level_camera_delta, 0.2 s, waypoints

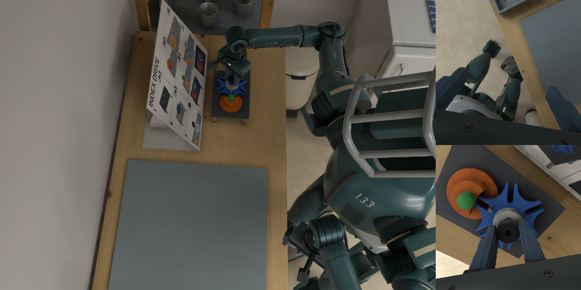R 84 1354 951, 0 100 1, -70 -1 71, 29. L 247 1171 300, 0 100 0, -76 0 64, 110. Base. Camera 1460, 2 89 46, 100 -3 0

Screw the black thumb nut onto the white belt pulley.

R500503499499504500494 L500500500 B500500500
